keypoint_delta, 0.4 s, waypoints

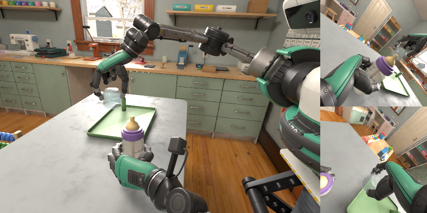R -140 181 499, 0 100 0, -99 0 -16, 47, tips 15 15 124, 24 76 126, 7 78 125, -10 43 56, -22 42 51. L -60 291 389, -8 18 98, 100 1 8, 48, tips 15 -15 124, 21 -78 125, 4 -79 125, -13 -80 122, -28 -76 109. Base. Camera 1174, 2 39 92, 100 -5 0

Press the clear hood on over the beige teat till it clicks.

R549464425488499504520501496t503536490i498481496m500482495r500500500l500500500 L500500500485500499514501501t500463489i500521495m500512498r501506499l499502500 B500500500
